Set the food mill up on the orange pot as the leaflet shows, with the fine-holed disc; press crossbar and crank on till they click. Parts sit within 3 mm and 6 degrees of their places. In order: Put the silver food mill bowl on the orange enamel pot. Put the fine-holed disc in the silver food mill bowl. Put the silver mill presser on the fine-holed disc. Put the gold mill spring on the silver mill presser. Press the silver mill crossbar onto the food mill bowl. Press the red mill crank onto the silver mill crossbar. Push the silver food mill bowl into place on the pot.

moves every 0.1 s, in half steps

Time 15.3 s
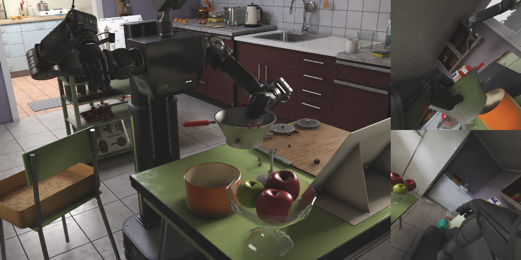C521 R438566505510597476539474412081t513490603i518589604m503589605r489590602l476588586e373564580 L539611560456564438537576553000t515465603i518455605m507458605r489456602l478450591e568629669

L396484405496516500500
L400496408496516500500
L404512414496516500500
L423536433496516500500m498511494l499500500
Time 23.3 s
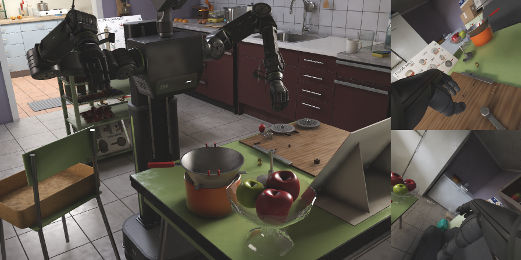C521 R438566505510597476539474412081t513490603i518589604m503589605r489590602l476588586e373564580 L577633644494598483485516598024t512479604i518442605m504443606r489442602l477440592e572549733

L567528618524470494500
L556540597524474494500
L542554573520478494500
L526560543515486497500
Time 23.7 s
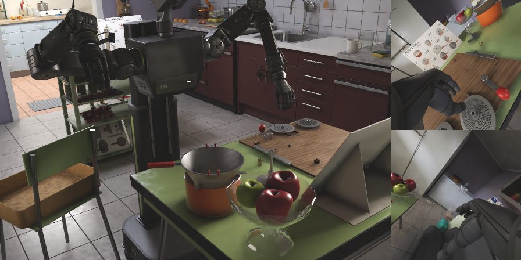C521 R438566505510597476539474412081t513490603i518589604m503589605r489590602l476588586e374564580 L586639661498600495471504595024t512479604i518442605m504443606r489442602l477440592e567544737

L514558522
L504542509
L501524502
hold
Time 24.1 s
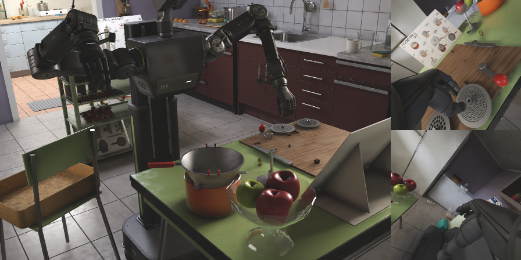C521 R438566505510597476539474412081t513490603i518589604m503589605r489590602l476588586e374564580 L588647664499600499468501595024t512479604i518442605m504443606r489442602l477440592e569553740

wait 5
L498500501
hold
hold
L498500501
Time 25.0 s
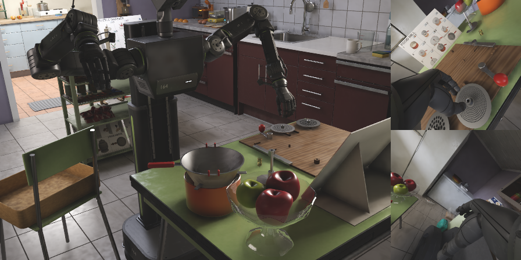C521 R438566505510597476539474412081t513490603i518589604m503589605r489590602l476588586e374564580 L588647664499600499468501595024t512479604i518442605m504443606r489442602l477440592e569554740

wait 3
Lt500503501i500496501m500498500r500501499
Lt500513502i501485502m500490501r501510494l501504499
Lt500524500i502478501m501479501r501522480l503517491
Lt500527498i502474498m501473500r502524463l506528473
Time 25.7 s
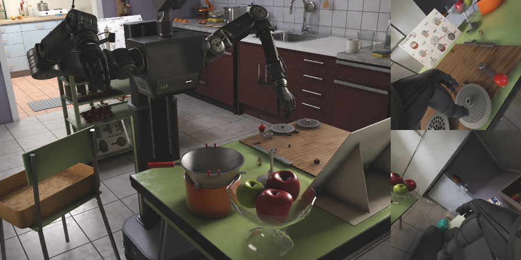C521 R438566505510597476539474412081t513490603i518589604m503589605r489590602l476588586e374564580 L588647664499600499468501595056t512495606i519425607m504428607r491458589l479452587e569554740

Lt500520497m501477498r501515464l505522465
Lr500502476l502508470
Lm501495499r500497491l500501485
Lr500499496l500499493
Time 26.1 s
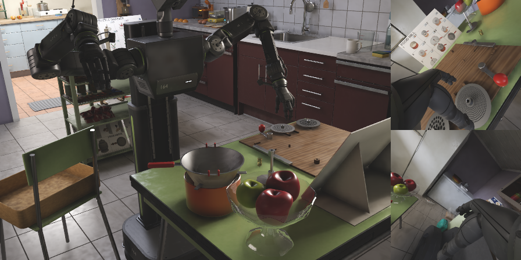C521 R438566505510597476539474412081t513490603i518589604m503589605r489590602l476588586e374564580 L588647664499600499468501595081t512510603i520411604m505411605r491466558l482467553e569554740

hold
Lr500500498
Lr500500498
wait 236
L500514500t500492501i500506501m500504500
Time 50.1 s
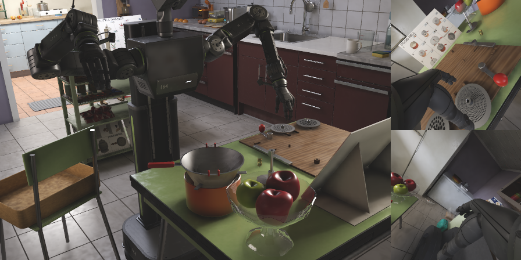C521 R438566505510597476539474412081t513490603i518589604m503589605r489590602l476588586e374564580 L588647664499600499468501595081t512510603i520411604m506411605r491466555l482467550e569554740

L500526500501500497500t500486501i500511501m500510500
L500536500t500485501i500513501m500512500
L500538500t500487500i500511500m500512500
L500538500t500487500i500510500m500512500
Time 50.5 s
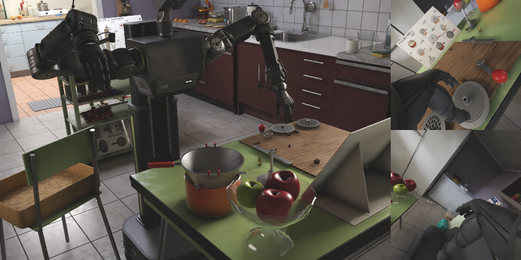C521 R438566505510597476539474412081t513490603i518589604m503589605r489590602l476588586e374564580 L588652663500600499468501595058t512495605i520425606m506423605r491466555l482467550e571560741

L498536501t500493500i500510500m500512500
L497534499t500496500i500499500m500502500
L498532501t501485498i500504499m500505499r500500499l500500499
Lt500499500i500503500m500502500r501500500l500500499
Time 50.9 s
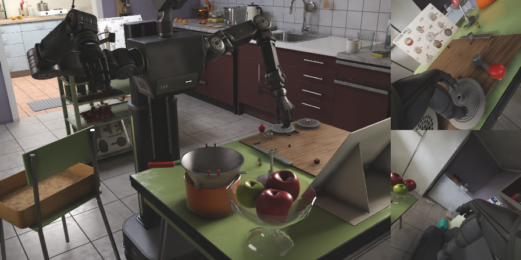C521 R438566505510597476539474412081t513490603i518589604m503589605r489590602l476588586e374564580 L588658663500600499468501595042t512485604i520431606m506431605r491466555l482467550e572565741

Lt500500501m500505500l501500500
L498504501t500495499i500505499m500504499l501500500
Lt500502500i500502500m500502500r499500500
Lr499500500
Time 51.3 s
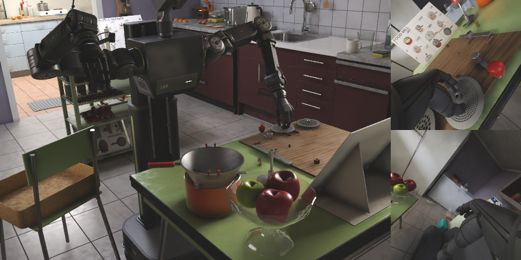C521 R438566505510597476539474412081t513490603i518589604m503589605r489590602l476588586e374564580 L588659663500600499468501595031t513480604i520437605m505436604r492466555l483467550e573567741

Lt500506501
Lt500497500i500505500m500504500
hold
Li500505500m500505500
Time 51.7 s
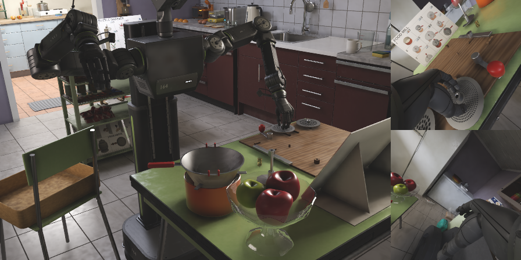C521 R438566505510597476539474412081t513490603i518589604m503589605r489590602l476588586e374564580 L588659663500600499468501595030t512482604i520440605m505439605r491466555l483467550e573567741

Lt500496500i500505500m500504500
Lt500496500i500505500m500504500
Lt500496500i500506500m500504500
Lt500495500i500506500m500504500
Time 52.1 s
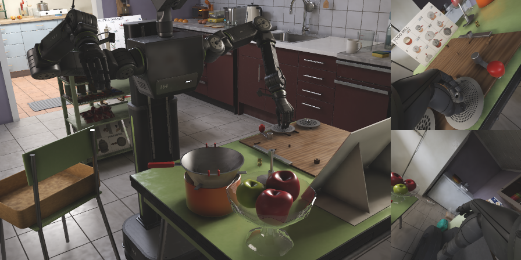C521 R438566505510597476539474412081t513490603i518589604m503589605r489590602l476588586e374564580 L588659663500600499468501595022t512479605i520445606m505444605r491466555l483467550e573566741

Lt500495500i500506500m500504500
Lt500495500i500507500m499500500
L499502503t500495500i500507499m500499500
Lt500495500i500502499
